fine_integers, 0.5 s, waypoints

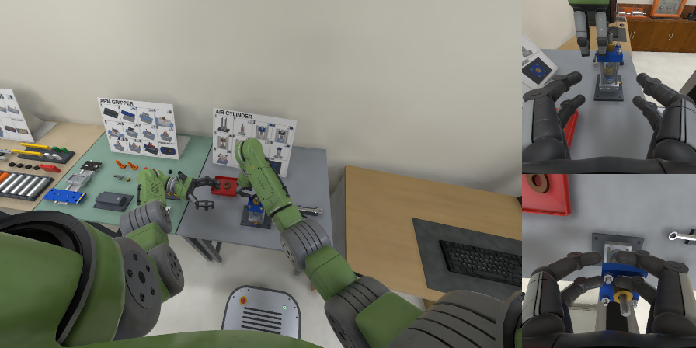R 500 107 147, 0 0 -100, 12 -99 0, 15, tips 18 -16 130, 18 15 131, -18 15 130, -18 -16 130. L 461 259 160, 0 -97 -26, -100 0 0, 72, tips 18 44 147, 18 -44 147, -18 -43 147, -18 44 146. Base. Camera 106 13 843, 58 8 -81, 14 -99 0
50026,10657,14725,31339,1898,-78,1499,1840,-1573,13048,1842,1526,13068,-1842,1514,13005,-1842,-1607,13040,46114,25878,15961,13969,-13976,10753,7223,1842,4401,14657,1842,-4421,14673,-1842,-4340,14689,-1842,4434,14637,0,0,0

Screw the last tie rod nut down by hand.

49203,12155,14725,27445,15259,-49,1482,1840,-1585,13087,1842,1521,13070,-1842,1517,13048,-1842,-1553,13041,46054,25817,16003,13954,-14026,10701,7269,1842,4387,14658,1842,-4432,14673,-1842,-4372,14690,-1842,4394,14716,-29,-27,-4
